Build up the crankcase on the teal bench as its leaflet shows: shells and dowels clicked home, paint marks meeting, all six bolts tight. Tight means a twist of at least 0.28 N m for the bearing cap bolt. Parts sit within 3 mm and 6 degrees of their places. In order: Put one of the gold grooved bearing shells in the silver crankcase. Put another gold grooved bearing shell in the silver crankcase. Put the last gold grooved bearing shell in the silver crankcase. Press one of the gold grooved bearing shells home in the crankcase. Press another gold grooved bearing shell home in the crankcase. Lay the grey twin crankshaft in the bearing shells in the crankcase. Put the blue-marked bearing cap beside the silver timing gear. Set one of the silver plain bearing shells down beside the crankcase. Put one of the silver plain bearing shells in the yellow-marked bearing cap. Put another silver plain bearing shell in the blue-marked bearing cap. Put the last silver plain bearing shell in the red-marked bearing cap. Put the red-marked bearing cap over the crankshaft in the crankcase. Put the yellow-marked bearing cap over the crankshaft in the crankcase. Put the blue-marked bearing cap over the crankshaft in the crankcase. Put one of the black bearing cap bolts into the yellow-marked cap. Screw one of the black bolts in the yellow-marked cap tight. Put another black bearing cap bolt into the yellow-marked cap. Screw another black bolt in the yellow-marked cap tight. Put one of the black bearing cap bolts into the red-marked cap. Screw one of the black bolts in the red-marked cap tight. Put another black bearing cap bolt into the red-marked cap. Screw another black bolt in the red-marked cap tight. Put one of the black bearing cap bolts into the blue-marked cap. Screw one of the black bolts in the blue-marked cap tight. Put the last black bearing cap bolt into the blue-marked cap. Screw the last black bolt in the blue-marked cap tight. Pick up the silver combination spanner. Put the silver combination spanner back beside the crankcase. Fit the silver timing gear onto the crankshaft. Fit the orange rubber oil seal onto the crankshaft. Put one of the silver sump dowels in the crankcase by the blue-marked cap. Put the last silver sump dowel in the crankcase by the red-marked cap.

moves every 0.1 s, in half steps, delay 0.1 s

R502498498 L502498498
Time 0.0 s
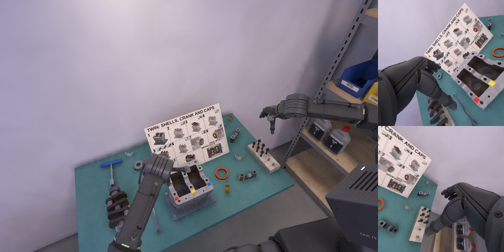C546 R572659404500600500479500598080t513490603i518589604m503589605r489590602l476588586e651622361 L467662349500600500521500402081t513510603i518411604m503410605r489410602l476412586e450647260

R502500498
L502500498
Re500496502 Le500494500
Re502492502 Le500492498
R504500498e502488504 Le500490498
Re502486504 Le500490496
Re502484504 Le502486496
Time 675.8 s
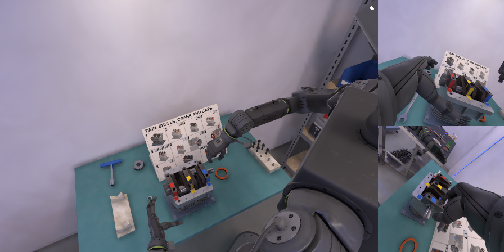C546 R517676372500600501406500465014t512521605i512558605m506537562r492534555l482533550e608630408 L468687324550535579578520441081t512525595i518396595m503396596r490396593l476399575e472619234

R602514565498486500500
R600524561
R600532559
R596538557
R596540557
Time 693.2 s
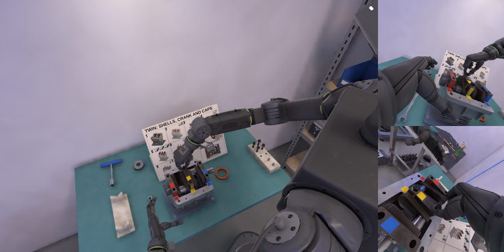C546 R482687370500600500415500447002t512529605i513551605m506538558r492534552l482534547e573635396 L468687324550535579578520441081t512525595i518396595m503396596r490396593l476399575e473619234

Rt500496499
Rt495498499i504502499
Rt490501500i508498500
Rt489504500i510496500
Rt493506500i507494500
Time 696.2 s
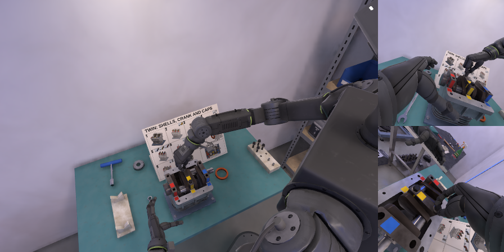C546 R482687369500600500415500447000t504533604i521547605m506538558r492534552l482533548e573635396 L468687324550535579578520441081t512525595i518396595m503396596r490396593l476399575e473619234

Rt509506498i496493497
hold
Rt509508497i496492496
Rt509509497
Ri497491497
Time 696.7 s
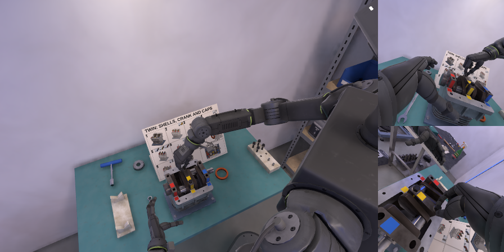C546 R482687369500600500415500447001t508530604i517550605m506538558r492534552l482533548e573635396 L468687324550535579578520441081t512525595i518396595m503396596r490396593l476399575e473619234

hold
Rt503500500i498500500
Rt502497500i499502500
Rt502495499i499504499
Rt500497499i501503499
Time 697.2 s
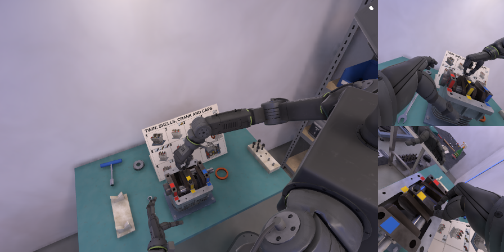C546 R482687369500600500415500447005t512527605i513553605m506538558r492534552l482533548e573635396 L468687324550535579578520441081t512525595i518396595m503396596r490396593l476399575e472619234

Rt495499500i505501500
Rt490502500i509498500
Rt489505500i510495500
Rt494506500i506494500
Rt501508500i500493499
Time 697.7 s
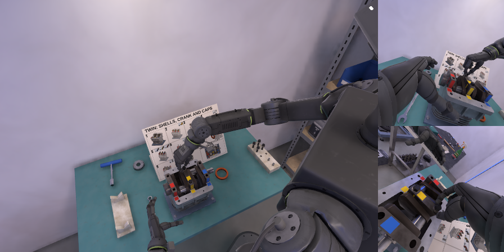C546 R482687370500600500415500447004t502528604i523552605m506538558r492534552l482533548e573635396 L468687324550535579578520441081t512525595i518396595m503396596r490396593l476399575e472619234

Rt507510499i496490498
Rt509510498i495490497
Rt509506499i496493498
hold
Ri496493497
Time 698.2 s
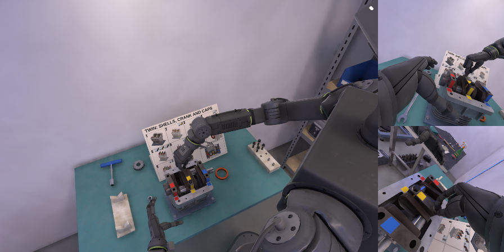C546 R482687369500600500415500447000t505533605i521548605m506538558r492534552l482533548e573635396 L468687324550535579578520441081t512525595i518396595m503396596r490396593l476399575e473619234

Rt508507498
Rt509508497i496492496
hold
Rt509509496i497491496
hold
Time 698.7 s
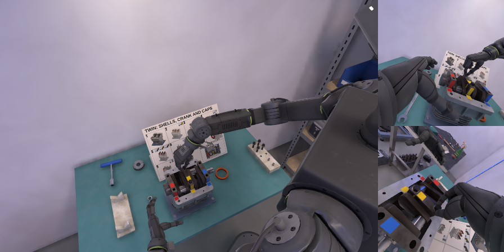C546 R482687369500600500415500447001t508530605i516550605m506538558r492534552l482533548e573635396 L468687324550535579578520441081t512525595i518396595m503396596r490396593l476399575e473619234

hold
Rt502499500i499501500
Rt501496500i499504500
Rt500496500
Rt496497500i503502500
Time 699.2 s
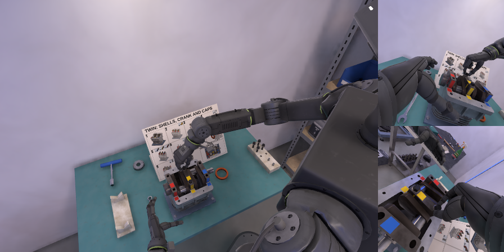C546 R482687369500600500415500447006t513527604i513553605m506538558r492534552l482533548e573635396 L468687324550535579578520441081t512525595i518396595m503396596r490396593l476399575e472619234

R502500500t492501500i508499500
Rt489504500i510496500
Rt492506500i508495500
Rt498507499i502494499
Rt505509499i497492498
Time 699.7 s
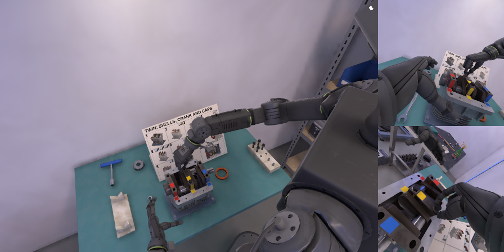C546 R482687369500600500415500447002t502529605i524550605m506538558r492534552l482533548e573635396 L468687324550535579578520441081t512525595i518396595m503396596r490396593l476399575e472619234

Rt508510498i495490497
Rt509506499i496493498
hold
Ri497493497
Rt508507498i496493497
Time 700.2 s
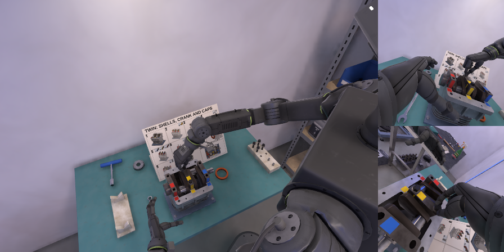C546 R482687369500600500415500447000t505532604i520548605m506538558r492534552l482533548e573635396 L468687324550535579578520441081t512525595i518396595m503396596r490396593l476399575e473619234

Rt508507498i496492497
Rt509508497
Ri498491497
Rt508510496i498491496
Ri499490496
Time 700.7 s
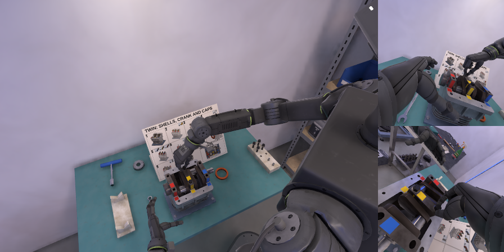C546 R482687369500600500415500447002t509530605i515550606m506538558r492534552l482533548e573635396 L468687324550535579578520441081t512525595i518396595m503396596r490396593l476399575e473619234

Rt503500500i498501500
Rt502497500i499503500
Rt502496500i499504500
Rt499497500i502503500
Rt494499500i506501500
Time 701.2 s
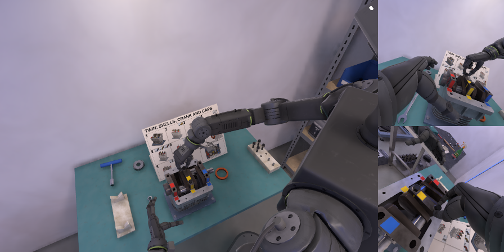C546 R482687369500600500415500447007t513526604i513554605m506538558r492534552l482533548e573635396 L468687324550535579578520441081t512525595i518396595m503396596r490396593l476399575e473619234

Rt489503500i509497500
Rt489505500i509495500
Rt495507499i505494499
Rt503508499i499492498
Rt508510498i495490497
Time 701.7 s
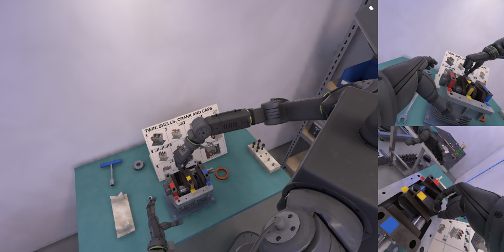C546 R482687369500600500415500447000t501531604i524549605m506538558r492534552l482533548e573635396 L468687324550535579578520441081t512525595i518396595m503396596r490396593l476399575e473619234

Rt508509498i495490497
Rt508506499i496493498
Rt509506499
Ri497493497
Rt509507498i497493497
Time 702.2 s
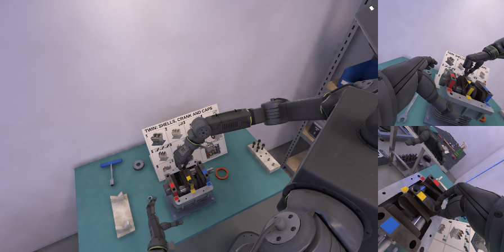C546 R482687369500600500415500447000t505532604i520548605m506538558r492534552l482533548e573635396 L468687324550535579578520441081t512525595i518396595m503396596r490396593l476399575e473619234

Rt509508497i496492496
hold
Rt508509497i497491497
hold
hold
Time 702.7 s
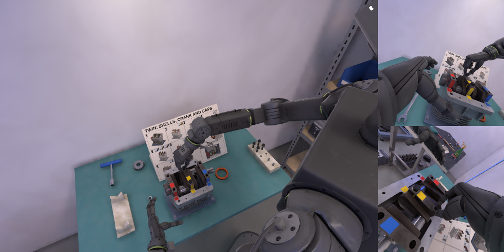C546 R482687369500600500415500447002t510529605i514551605m506538558r492534552l482533548e573635396 L468687324550535579578520441081t512525595i518396595m503396596r490396593l476399575e472619234

Rt503498500i499502500
Rt502495499i499504499
Rt501496499i500504499
Rt495498500i504502500
Rt490502500i508499500
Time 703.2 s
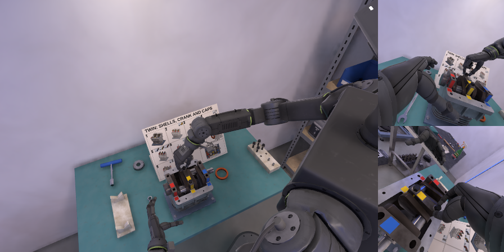C546 R482687369500600500415500447008t513525604i513554605m506538558r492534552l482533548e573635396 L468687324550535579578520441081t512525595i518396595m503396596r490396593l476399575e473619234

Rt489505500i510496500
Rt493506500i507494500
Rt500507499i501493499
Rt506509499i496491498
Rt509510498i495490497
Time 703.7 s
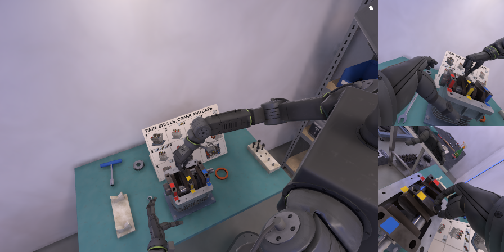C546 R482687369500600500415500447000t503532604i523548605m506538558r492534552l482533548e573635396 L468687324550535579578520441081t512525595i518396595m503396596r490396593l476399575e473619234

Rt509506500i496493498
hold
Rt509506498i497493497
Ri496492497
Rt509508497
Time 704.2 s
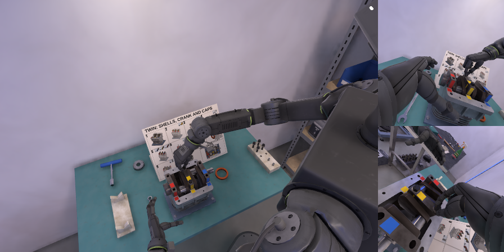C546 R482687369500600500415500447000t506532605i520549605m506538558r492534552l482533548e573635396 L468687324550535579578520441081t512525595i518396595m503396596r490396593l476399575e473619234

Ri496491496
hold
Rt507510496
Rt507511496i500490497
Rt503499500i499501500
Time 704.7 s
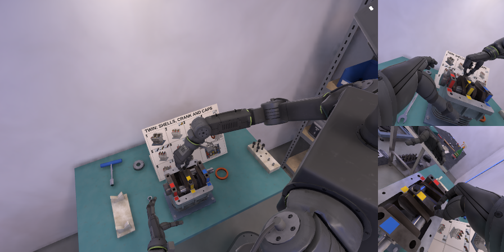C546 R482687369500600500415500447002t510529605i514551605m506538558r492534552l482533548e573635396 L468687324550535579578520441081t512525595i518396595m503396596r490396593l476399575e473619234

Rt502496500i498504500
Rt501496500
R504500500t498497500i502503500
Rt493500500i507500500
Rt489504500i510497500
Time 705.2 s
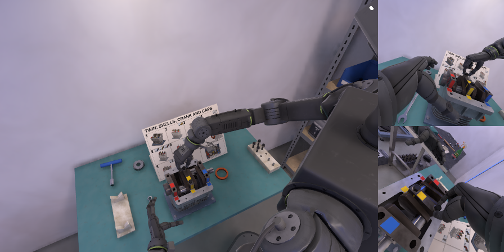C546 R482687369500600500415500447008t512525605i513555605m506538558r492534552l482533548e573635396 L468687324550535579578520441081t512525595i518396595m503396596r490396593l476399575e473619234

Rt490506500i509495500
Rt496507499i503494499
Rt504509499i498492498
Rt509510498i495489497
Rt510506499i496492498
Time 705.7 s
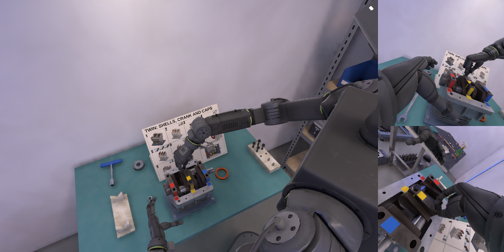C546 R482687369500600500415500447000t503533604i522548605m506538558r492534552l482533548e573636396 L468687324550535579578520441081t512525595i518396595m503396596r490396593l476399575e473619234

Ri496493498
hold
Rt508506498i496492497
Rt508507497
Rt508508497i496492496
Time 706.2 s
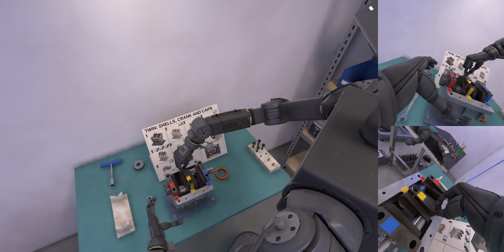C546 R482687369500600500415500447000t507531605i519549606m506538558r492534552l482533548e573635396 L468687324550535579578520441081t512525595i518396595m503396596r490396593l476399575e473619234

Rt508509497i497491496
hold
Rt506510497
Rt503500500i499500500
Rt502497500i499502500
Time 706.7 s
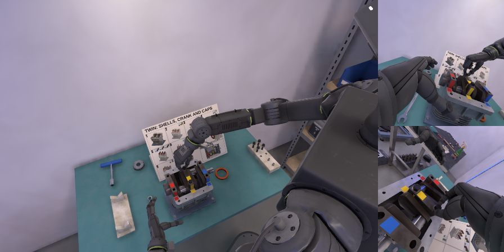C546 R482687370500600500415500447002t511530605i514551605m506538558r492534552l482533548e573636396 L468687324550535579578520441081t512525595i518396595m503396596r490396593l476399575e473619234

Rt502495500i499504500
Rt499497499i500503499
Rt494499499i505501499
Rt490502500i509498500
Rt490505500i510495500
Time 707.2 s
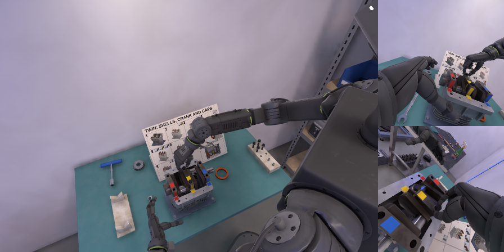C546 R482687370500600500415500447008t509526604i516555605m506538558r492534552l482533548e573636396 L468687324550535579578520441081t512525595i518396595m503396596r490396593l476399575e473619234

Rt494506500i506494500
Rt501508500i500493499
Rt507510499i496490498
Rt509510498i495490497
Rt509505499i496493498
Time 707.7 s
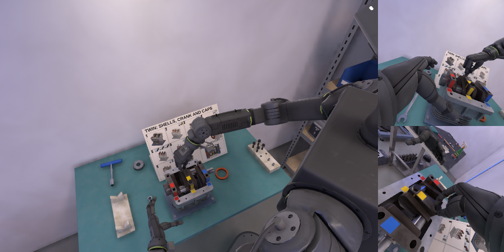C546 R482687369500600500415500447000t504534604i522547605m506538558r492534552l482533548e573636396 L468687324550535579578520441081t512525595i518396595m503396596r490396593l476399575e473619234

Rt508505499i496493497
Rt508505499i496493497
Rt508506498i496493497
Rt508507497i496492496
Rt508508497
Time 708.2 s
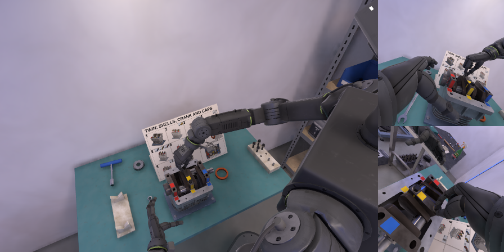C546 R482687369500600500415500447000t507532605i519549605m506538558r492534552l482533548e573636396 L468687324550535579578520441081t512525595i518396595m503396596r490396593l476399575e473619234

Ri497491497
Rt506510497
Rt506510497
Rt502498500i499501500
Rt501495499i499504499
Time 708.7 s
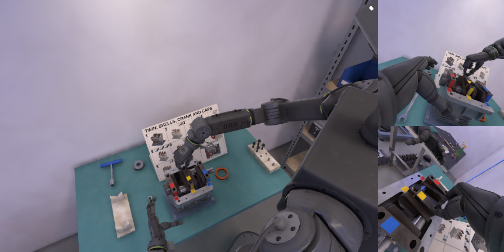C546 R482687369500600500415500447002t513530605i513551606m506538558r492534552l482533548e573636396 L468687324550535579578520441081t512525595i518396595m503396596r490396593l476399575e473619234

Rt500495499i500504499
Rt496497500i503502500
Rt492500500i508499500
Rt489504500i510496500
Rt492506500i508494500
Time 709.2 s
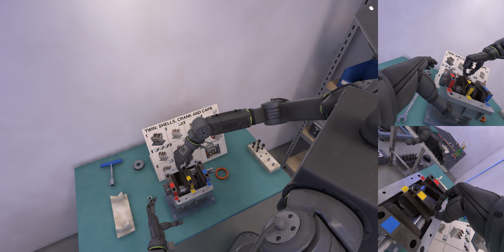C546 R482687370500600500415500447008t509525604i516555605m506538558r492534552l482533548e573636396 L468687324550535579578520441081t512525595i518396595m503396596r490396593l476399575e472619234

Rt498507500i502494499
Rt505509499i497491498
Rt508510498i495490497
Rt509506499i496493498
Ri496493498
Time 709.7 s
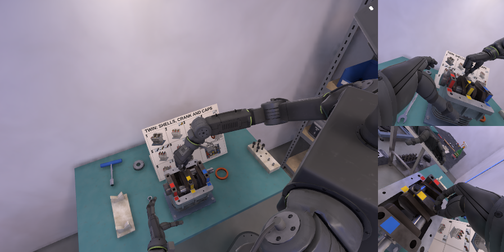C546 R482687369500600500415500447000t504533604i522547605m506538558r492534552l482533548e573636396 L468687324550535579578520441081t512525595i518396595m503396596r490396593l476399575e473619234

hold
Rt508507498i496492497
Rt508508497
Rt509508497i497492496
Rt508509497i497491496
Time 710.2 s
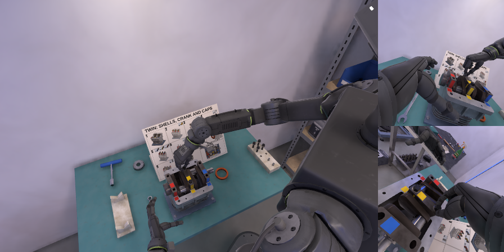C546 R482687369500600500415500447001t507531605i518550606m506538558r492534552l482533548e573635396 L468687324550535579578520441081t512525595i518396595m503396596r490396593l476399575e473619234

hold
Rt506511497
Rt502500500i499500500
Rt502497500i499503500
Rt502495500i499504500
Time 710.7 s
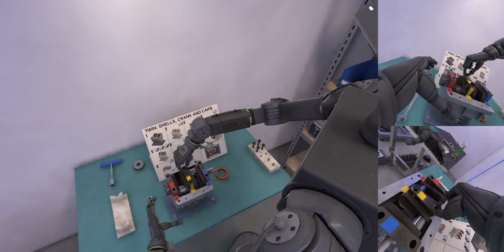C546 R482687369500600500415500447003t512529605i513551605m506538558r492534552l482533548e573636396 L468687324550535579578520441081t512525595i518396595m503396596r490396593l476399575e473619234

Rt499497499i502503499
Rt493499499i506500499
Rt489503500i509497500
Rt489505500i509495500
Rt496507500i505494500
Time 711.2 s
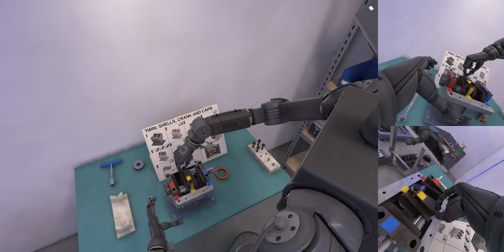C546 R482687370500600500415500447006t505526605i520553605m506538558r492534552l482533548e573636396 L468687324550535579578520441081t512525595i518396595m503396596r490396593l476399575e472619234

Rt503509499i499492499
Rt508510499i495490498
Rt508509498i495490497
Rt508505499i496493497
Rt509506499
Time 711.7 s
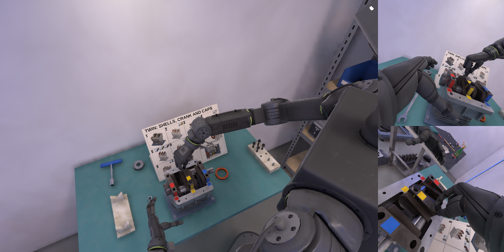C546 R482687369500600500415500447000t504533604i521547605m506538558r492534552l482533548e573636396 L468687324550535579578520441081t512525595i518396595m503396596r490396593l476399575e473619234

Rt509506498i497493497
Rt509507498i497492497
Rt508508497i496492497
Rt508509497
Rt508510496i497491496
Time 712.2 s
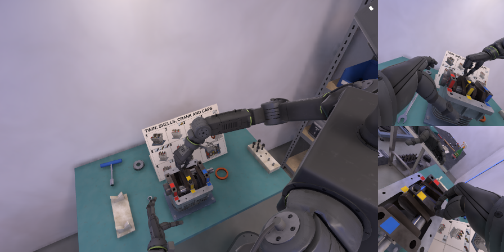C546 R482687369500600500415500447001t508530605i517550605m506538558r492534552l482533548e573636396 L468687324550535579578520441081t512525595i518396595m503396596r490396593l476399575e472619234

hold
hold
Rt502498500i499502500
Rt501495500i499504500
Rt500496500i500504500
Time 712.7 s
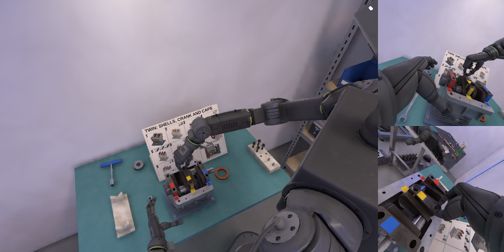C546 R482687370500600500415500447004t512528604i513552605m506538558r492534552l482533548e573636396 L468687324550535579578520441081t512525595i518396595m503396596r490396593l476399575e472619234

Rt495498500i504502500
R502500500t491501500i509498500
Rt489505500i510495500
Rt493506500i507494500
Rt500508500i501493499
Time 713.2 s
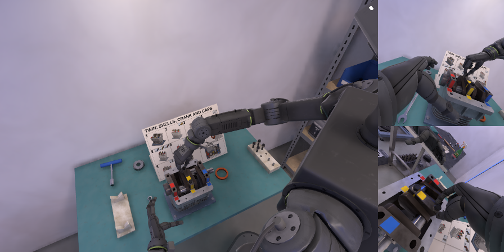C546 R482687370500600500415500447004t503528605i523552605m506538558r492534552l482533548e573636396 L468687324550535579578520441081t512525595i518396595m503396596r490396593l476399575e473619234

Rt506509499i496491498
Rt509510498i495490497
Rt509506499i496493498
Ri496493497
hold
